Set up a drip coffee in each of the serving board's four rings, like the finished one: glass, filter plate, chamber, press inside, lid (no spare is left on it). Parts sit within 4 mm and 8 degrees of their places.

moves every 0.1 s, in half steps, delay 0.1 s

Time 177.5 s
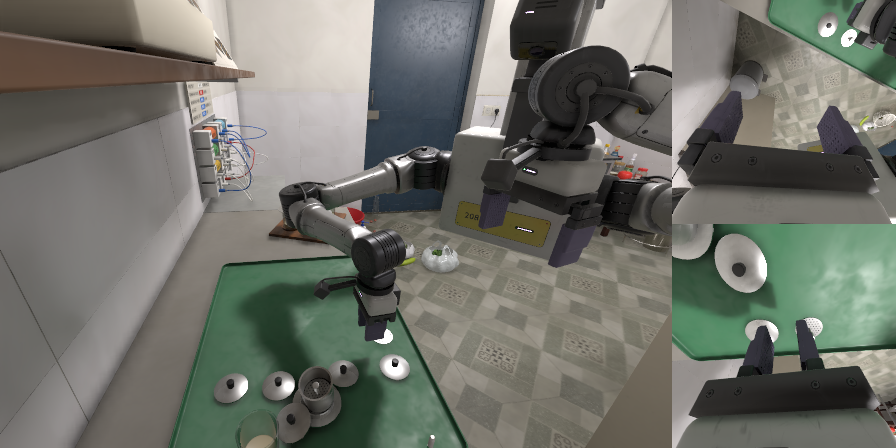C525 R521614368500600500475500597031e480574438 L562546338500600500462500593094e636525315

hold
B497503496
B488511486
R504502502 B478521475
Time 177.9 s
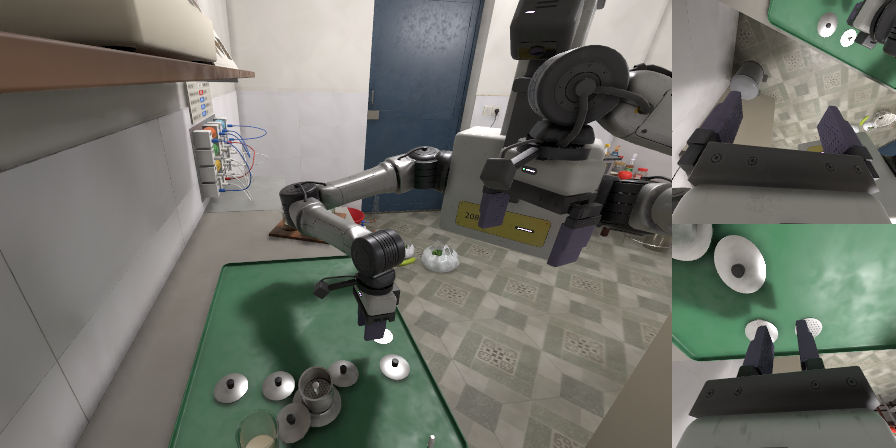C525 R521614369500600500476500597031e480575439 L562546338500600500463500593094e636525315

B473525470
B476521474
B487511486
hold
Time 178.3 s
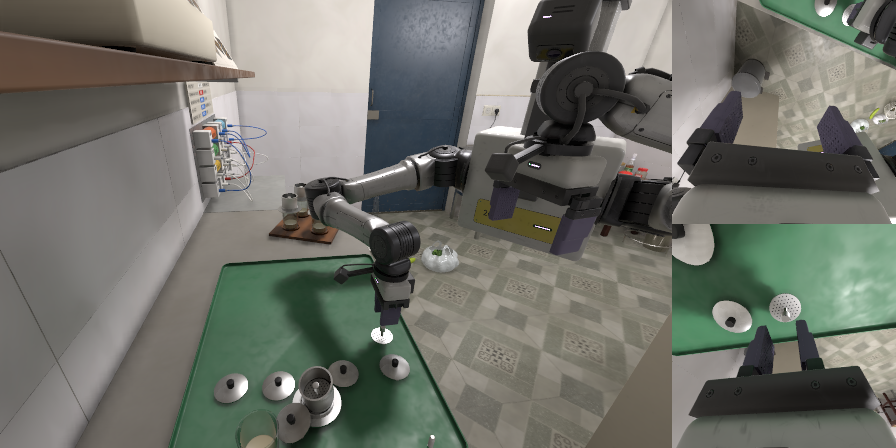C525 R531615379501600500483500599031e494575452 L569546345501600500470500595094e640525316

hold
hold
hold
hold
